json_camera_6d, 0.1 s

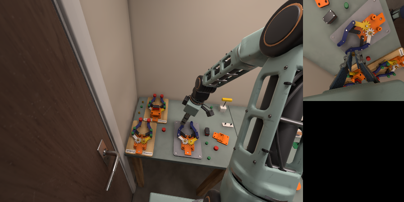R 179 107 794, -13 62 78, -51 63 -59, 13. Base. Camera 1536, 0 -69 -73
{"arm": {"position": [0.179, 0.107, 0.794], "rotation": [0.853, 0.469, -0.231, -0.506, 0.631, -0.588], "gripper": 0.013}, "base": [0.000, 0.000, 0.000]}

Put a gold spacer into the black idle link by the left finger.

{"arm": {"position": [0.184, 0.125, 0.778], "rotation": [0.920, 0.366, -0.139, -0.365, 0.675, -0.641], "gripper": 0.008}, "base": [0.000, 0.000, 0.000]}
